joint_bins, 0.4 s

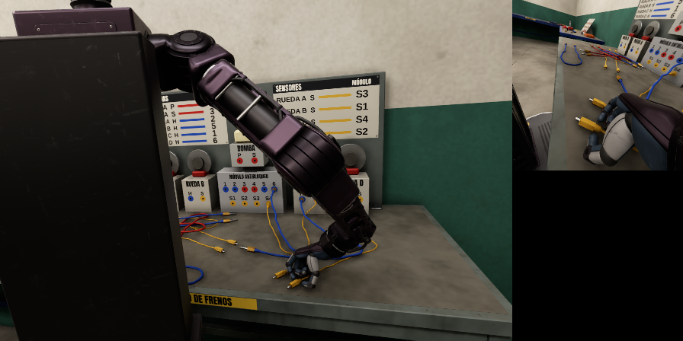R joints -51 31 28 78 104 -69 -87, 53 -351 -2, -22 38 -90, 86 50 0, 13, tips 14 21 91, 14 57 91, 5 37 62, -8 34 56, -18 33 50. Torso joints 884. Base. Camera -543 -204 423, 97 -11 -22, -13 -99 -7

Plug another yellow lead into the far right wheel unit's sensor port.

128 128 128 128 128 128 128 21 128 131 128 128 124 128 128 128 128 128 128 128 128 128 128 128 128 128 128
